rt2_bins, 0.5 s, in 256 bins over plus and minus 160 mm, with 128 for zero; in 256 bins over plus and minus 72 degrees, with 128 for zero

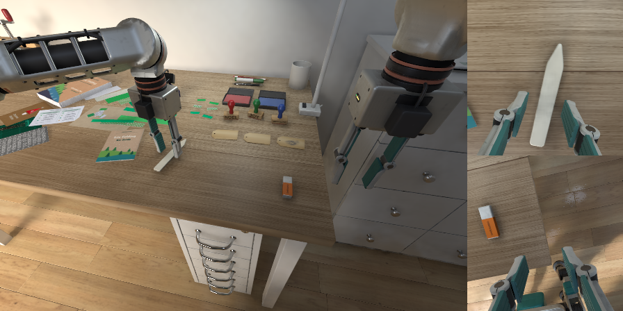R 584 -149 129, 0 0 -100, 0 -100 0, 46. L 694 282 29, 0 0 -100, -21 -98 0, 46. Camera 291 16 415, 72 14 -68, 19 -98 0

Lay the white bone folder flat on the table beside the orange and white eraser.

0 128 128 128 128 128 128 173 129 128 123 128 128 128 174
